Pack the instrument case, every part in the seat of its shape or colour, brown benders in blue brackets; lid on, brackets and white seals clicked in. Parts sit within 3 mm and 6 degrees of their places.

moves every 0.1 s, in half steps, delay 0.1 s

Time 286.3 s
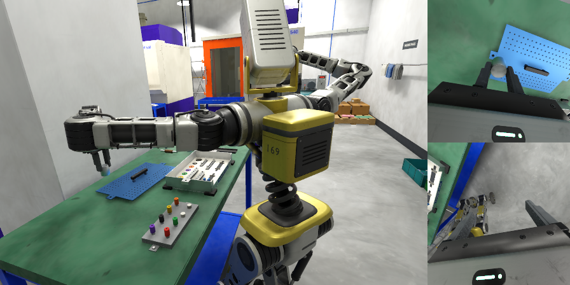C518 R587538515500600500587500549110e645511484 L387584450500600501534499594034e416530382

L598498581501500498500
L596498582504500499500
L596498582
L596498582e508492577
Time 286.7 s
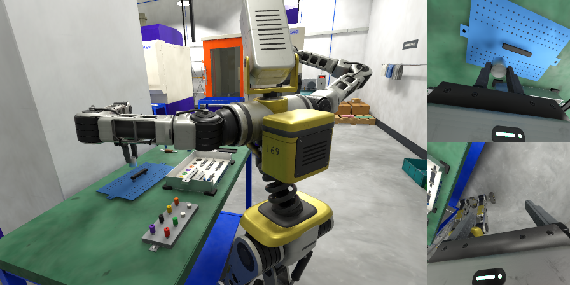C518 R587538515500600500587500549110e645511484 L409584468500600503534497594034e415529393

L596498582501500498500e513490581
L596498582e519488580
L596498582504500499500e525494586
L596498580e533492586
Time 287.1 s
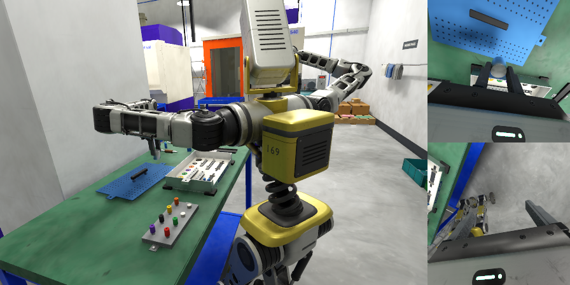C518 R587538515500600500587500549110e645511484 L430584486501600504534496594034e418527411

L596500580
L596498582502500499500
L596500582
L593514579e563508582
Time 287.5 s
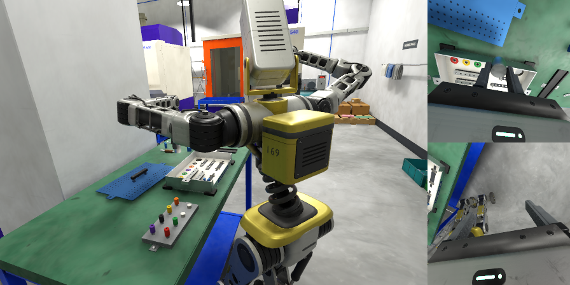C518 R587538516500600500587500549110e645511484 L452584505501600505534495594034e427526431

L590528575e571512578
L575554563502500499500e565526564
L557574549
L530570527
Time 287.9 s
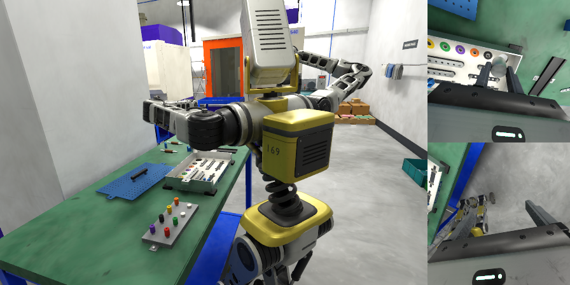C518 R587538516500600500587500549110e645511484 L470594520502600505534495594034e443530448

L509554510
L499528502
L498508499502500499500
hold
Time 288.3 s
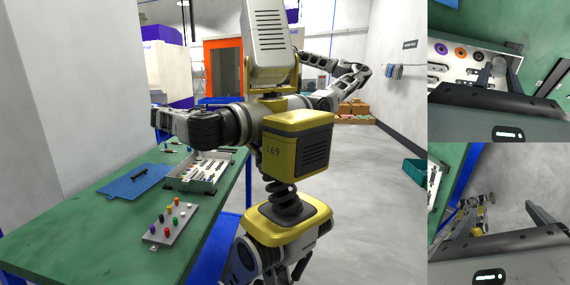C518 R587538516500600500587500549110e645511484 L473603522502600506534494594034e448537452

hold
L500502500501500502500
L498504501
L500506500
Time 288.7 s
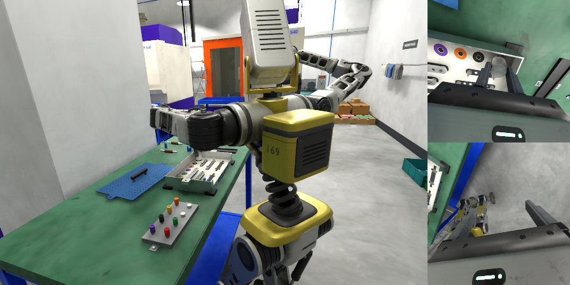C518 R587538516500600500587500549110e645511484 L473604522501600506534494594034e447537452

L499504498
L499502498
L497500497
L499502498496500501500
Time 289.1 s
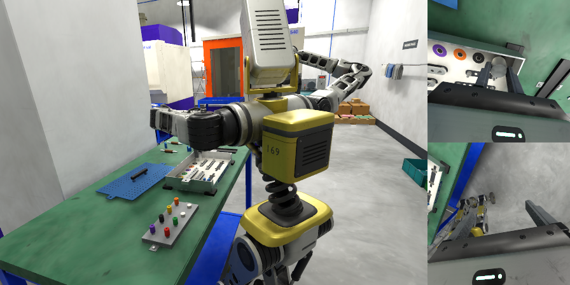C518 R587538516500600500587500549110e645511484 L472605522501600506534494594034e447537452

L501506502492500502500
L502510501491502505500
L501510502493500504500
L501508502
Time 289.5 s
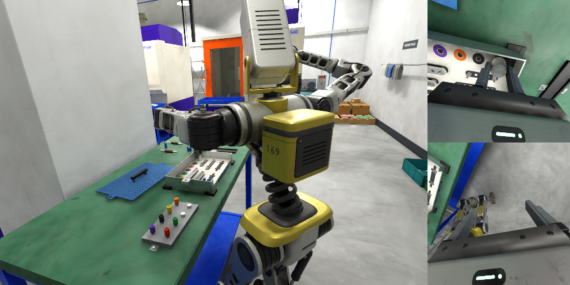C518 R587538516500600500587500549110e645511484 L473607522499600501534499594034e450538454

L501506502
L500504500
hold
hold
L500502500498502501514
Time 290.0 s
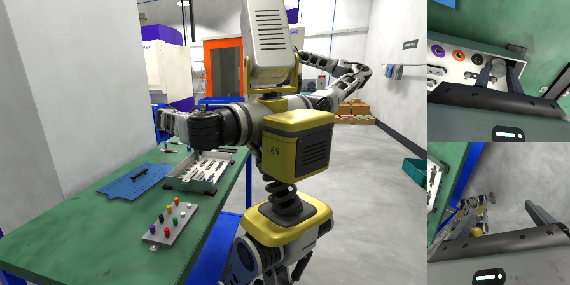C518 R587538515500600500587500549110e645511484 L473608522499600500534500594034e452539455

L500502500498502501506
L500502500500500500500
hold
hold
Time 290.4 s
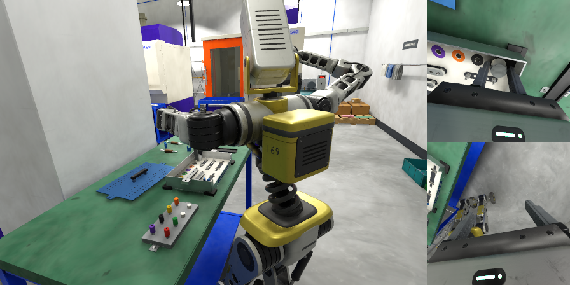C518 R587538515500600500587500549110e645511484 L473608522499600500534501594040e452540455

hold
L499474498
L495448491
Re500500500 L479442460e450456466
L461450425e422456442
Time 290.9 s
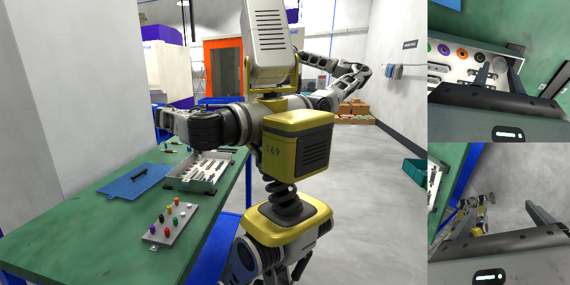C518 R587538516500600500587500549110e645511484 L472603522498600500534501594040e450537454

L449462402e410466420
L446476392e413478407
L446482392e425482404
L446484390e433490396
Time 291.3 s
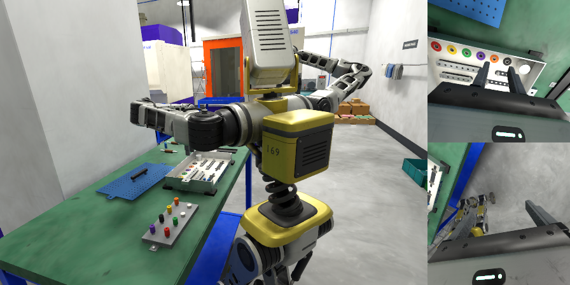C518 R587538515500600500587500549110e645511484 L462594502498600501534500594040e432529438

L446482390e444488393
L444484391498500499500
L444484391
L444484391
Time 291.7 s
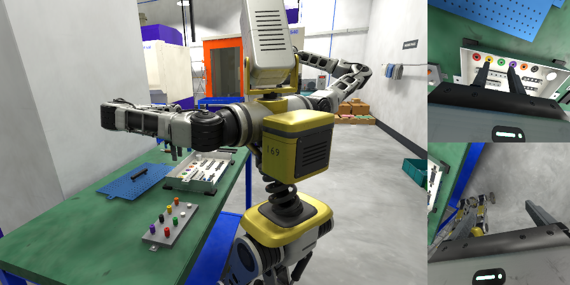C518 R587538515500600500587500549110e645511484 L450590478499600501534500594040e419527414

L446484390
L446484390
L444482391
L444484391499500498500
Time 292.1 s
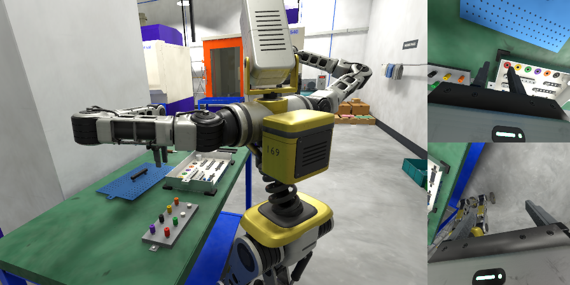C518 R587538515500600500587500549110e645511484 L438587455499600500534500594040e415529386

L447484394
L451486401
L463488425
L474492449
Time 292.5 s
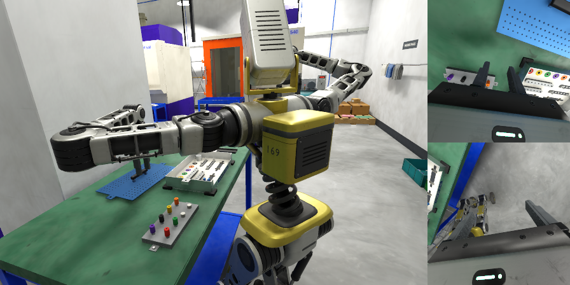C518 R587538515500600500587500549110e645511484 L427583432500600501534499594040e422534360

L485496475
L495500491
hold
hold
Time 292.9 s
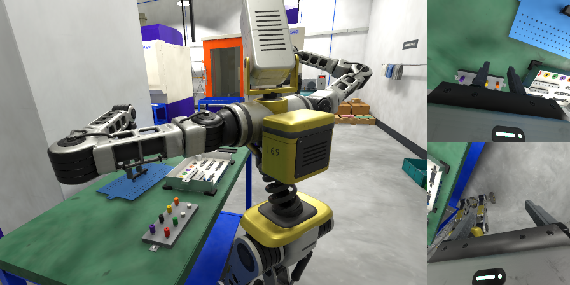C518 R587538515500600500587500549110e645511484 L423582425500600500534500594040e425536353

hold
B500500503
B500500507
B500500512
B500500516
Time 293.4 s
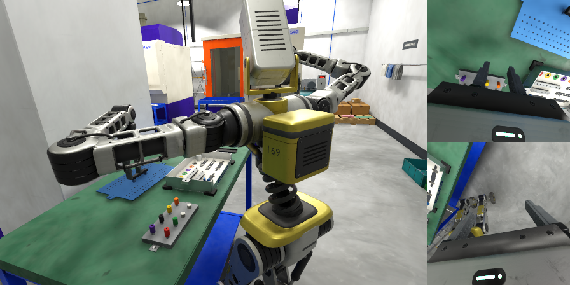C518 R585538516500600500586500551110e645511485 L423582423500600500533500594040e426536352

B500500521
B500500526
R498500501 L499500498 B500500531
B500500536
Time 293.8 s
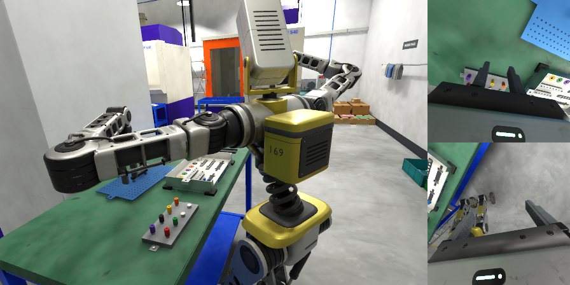C518 R578538519500600500582500557110e640511491 L422582415500600500526500597040e429536345

B500500540
B500500544
B500500548
B500500552
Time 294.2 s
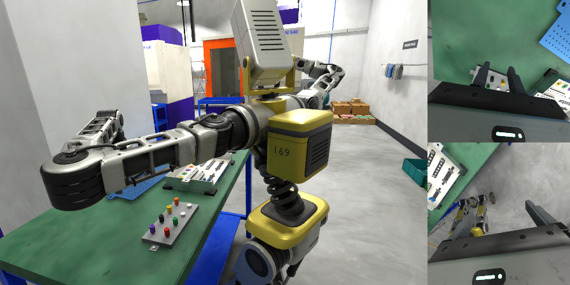C518 R563538522500600500575500567110e628511502 L422582399500600500513500599040e438536331

B500500556
B500500559
L499500498 B500500563
B500500566
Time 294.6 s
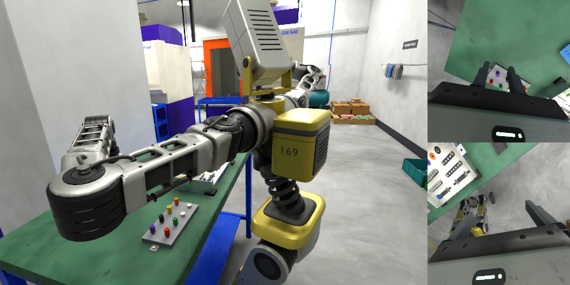C518 R542538524500600500562500579110e611511515 L426582378500600500496500600040e452536314

B500500569
R498500501 B500500572
B500500574
B500500576
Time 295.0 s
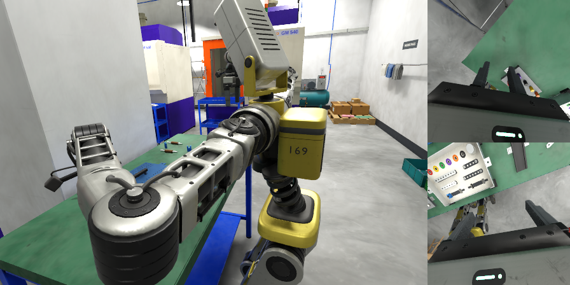C518 R517538521500600500543500590110e587510526 L435582353500600500474500597040e474536297

B500500579
B500500581
B500500582
B500500583
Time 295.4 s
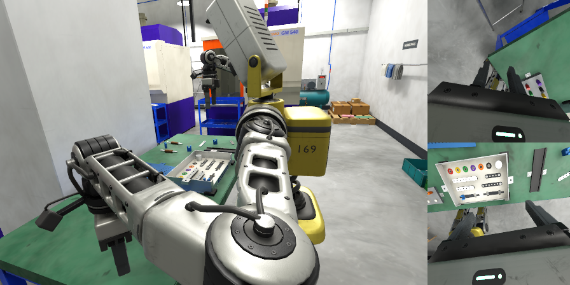C518 R490538510500600500520500598110e557510533 L451582328500600500452500587040e503536283

B500500584
B500500585
B500500585
B500500585
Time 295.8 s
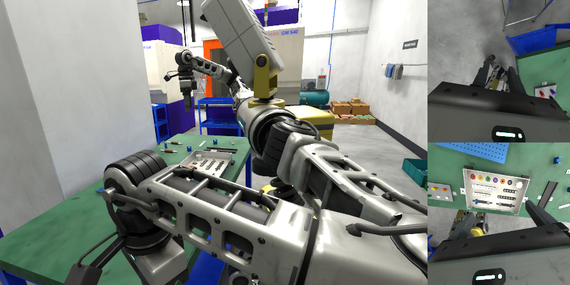C518 R465538493500600500494500600110e524510532 L475582306500600500431500572040e536536277

B500500585
B500500585
B500500584
B500500583
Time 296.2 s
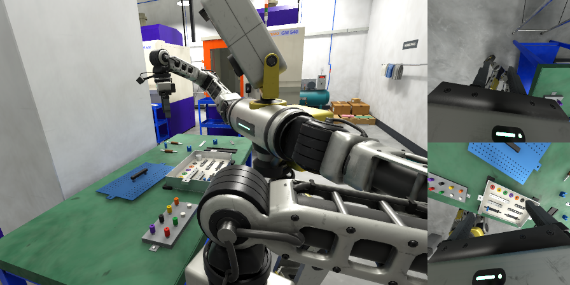C518 R445538469500600500468500595110e492510523 L504582292500600500414500551040e570536279

B500500581
B500500580
B500500578
B500500576
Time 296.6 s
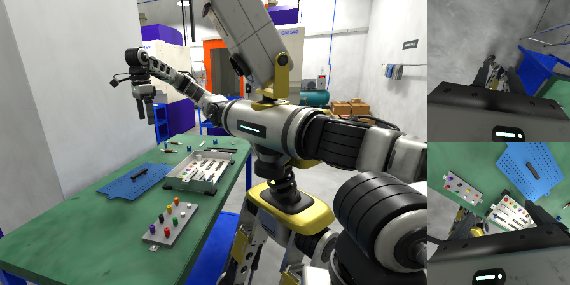C518 R433538443500600500446500584110e465510506 L534582285500600500404500529040e602536290

B500500574
B500500571
B500500568
B500500565
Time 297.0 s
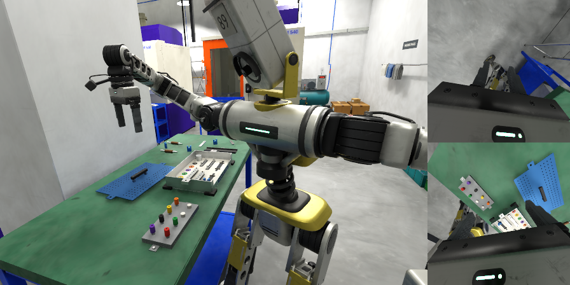C518 R428538417500600500428500570110e444510485 L561582286500600500400500506040e627536306

B500500562
B500500559
B500500555
R501500502 B500500551
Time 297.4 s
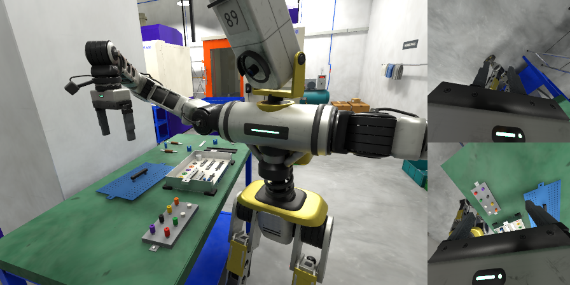C518 R428538395500600500416500555110e431510464 L584582292500600500401500487040e645536324

B500500547
B500500543
B500500539
L498500501 B500500534
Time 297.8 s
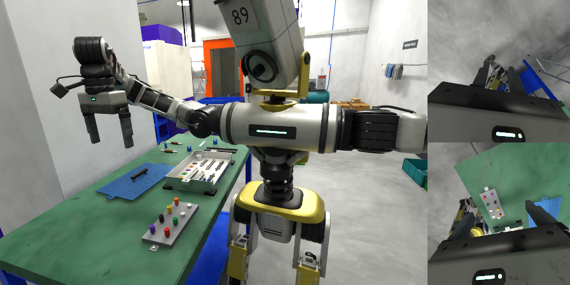C518 R431538379500600500410500543110e424511447 L599582298500600500404500474040e656536340

B500500530
B500500525
L499500498 B500500520
B500500515
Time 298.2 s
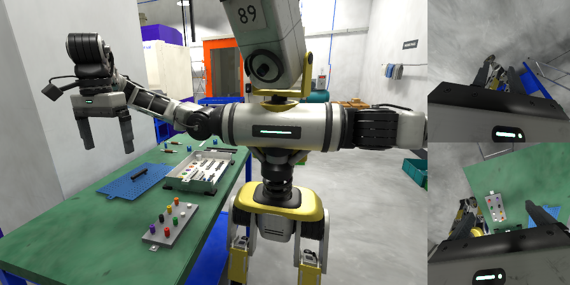C518 R434538369500600500406500535110e420511436 L608582304500600500406500465040e662536350

R499500502 B500500511
B500500506
hold
hold
